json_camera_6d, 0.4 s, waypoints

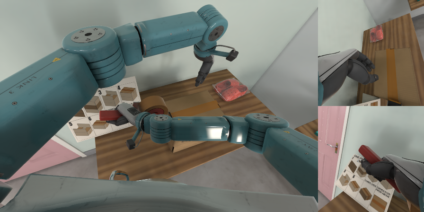R -169 57 526, -61 41 68, -45 -88 13, 0, tips 60 70 93, 21 36 77, 5 40 67. L 161 -98 524, -17 77 62, -51 47 -72, 20, tips 15 -30 125, 21 -65 125, 5 -65 125. Base. Head 4 54. Camera 1553, 0 -59 -81
{"right": {"position": [-0.169, 0.057, 0.526], "rotation": [-0.655, 0.228, -0.720, -0.450, -0.884, 0.129], "gripper": 0.000, "thumb": [0.060, 0.070, 0.093], "index": [0.021, 0.036, 0.077], "middle": [0.005, 0.040, 0.067]}, "left": {"position": [0.161, -0.098, 0.524], "rotation": [0.845, 0.434, -0.314, -0.509, 0.468, -0.723], "gripper": 0.020, "thumb": [0.015, -0.030, 0.125], "index": [0.021, -0.065, 0.125], "middle": [0.005, -0.065, 0.125]}, "base": [0.000, 0.000, 0.000], "head": [0.070, 0.942]}

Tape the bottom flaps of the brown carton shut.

{"right": {"position": [-0.169, 0.057, 0.526], "rotation": [-0.664, 0.241, -0.708, -0.459, -0.879, 0.131], "gripper": 0.001, "thumb": [0.053, 0.082, 0.087], "index": [0.020, 0.034, 0.074], "middle": [0.005, 0.041, 0.057]}, "left": {"position": [0.160, -0.098, 0.524], "rotation": [0.845, 0.433, -0.313, -0.509, 0.474, -0.719], "gripper": 0.021, "thumb": [0.015, -0.029, 0.125], "index": [0.021, -0.065, 0.125], "middle": [0.005, -0.065, 0.124]}, "base": [0.000, 0.000, 0.000], "head": [0.068, 0.943]}
